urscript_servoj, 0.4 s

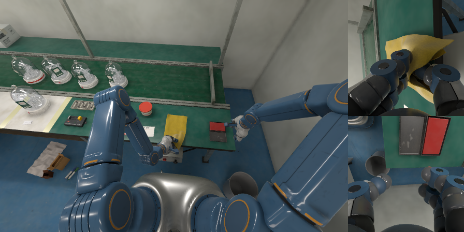R joints 23 38 5 117 -69 19 43, 439 -291 174, 17 0 -98, 98 0 17, 40, tips 0 -32 116, 15 30 118, -15 31 118. L joints 14 79 -2 129 -26 -73 -17, 396 45 73, 70 -46 -55, -62 0 -78, 0, tips 0 17 114, 17 0 115, -16 -2 116. Torso joints 276. Camera 51 7 848, 56 6 -83, 10 -99 0
servoj([0.4096, 0.6710, 0.0806, 2.0482, -1.1978, 0.3349, 0.7442]) # right
rq_move(166) # right
set_thumb([0.000, -0.032, 0.116]) # right
set_index([0.015, 0.030, 0.118]) # right
set_middle([-0.015, 0.031, 0.118]) # right
servoj([0.2360, 1.3784, -0.0331, 2.2460, -0.4566, -1.2672, -0.2959]) # left
rq_move(255) # left
set_thumb([0.000, 0.017, 0.114]) # left
set_index([0.017, 0.000, 0.115]) # left
set_middle([-0.016, -0.002, 0.116]) # left
set_torso([0.276])

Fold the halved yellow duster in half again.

set_index([0.015, 0.030, 0.117]) # right
servoj([0.1769, 1.1193, 0.0386, 2.2685, -0.3212, -0.7369, -0.1023]) # left
set_thumb([0.000, 0.010, 0.111]) # left
set_index([0.016, 0.002, 0.115]) # left
set_middle([-0.015, 0.004, 0.112]) # left
